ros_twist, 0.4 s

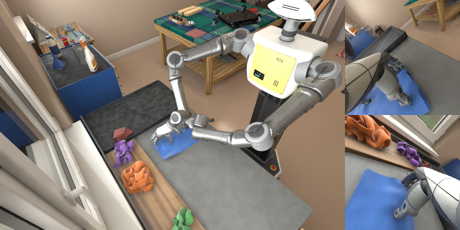R 679 -254 17, 2 -1 -100, 87 -50 2, 83, tips 11 2 134, 25 102 136, 6 100 135, -11 98 131. L 473 -209 17, 0 -1 -100, 10 99 -1, 88, tips 10 2 134, 25 -101 136, 6 -104 135, -12 -100 131. Base. Camera 1027 448 1061, -37 -59 -72, -81 59 -7

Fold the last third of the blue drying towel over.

right_twist: {linear: {x: 0.001, y: -0.001, z: 0.026}, angular: {x: 0.00, y: 0.00, z: 0.00}}
right_gripper: {position: 0.081}
right_thumb: {thumb_x: 0.000, thumb_y: -0.003, thumb_z: 0.000}
right_index: {index_x: 0.000, index_y: 0.000, index_z: 0.000}
right_middle: {middle_x: 0.000, middle_y: 0.000, middle_z: 0.000}
right_ring: {ring_x: 0.000, ring_y: 0.000, ring_z: 0.000}
left_twist: {linear: {x: 0.000, y: 0.000, z: 0.026}, angular: {x: 0.00, y: 0.00, z: 0.00}}
left_gripper: {position: 0.086}
left_thumb: {thumb_x: 0.000, thumb_y: 0.003, thumb_z: -0.001}
left_index: {index_x: 0.000, index_y: 0.000, index_z: 0.000}
left_middle: {middle_x: 0.000, middle_y: 0.003, middle_z: 0.000}
left_ring: {ring_x: 0.000, ring_y: 0.003, ring_z: 0.000}
cmd_vel: {linear: {x: 0.000, y: 0.000}, angular: {z: 0.000}}
